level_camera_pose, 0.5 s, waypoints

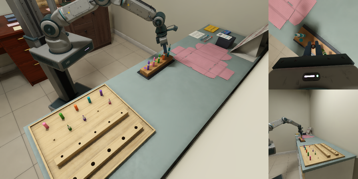R 233 539 880, 34 94 -1, -4 1 -100, 13. Camera 657, 1 73 68, 100 -2 0
R558635470534594499496501400013

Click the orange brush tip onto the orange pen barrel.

R558635470534594499496500400028
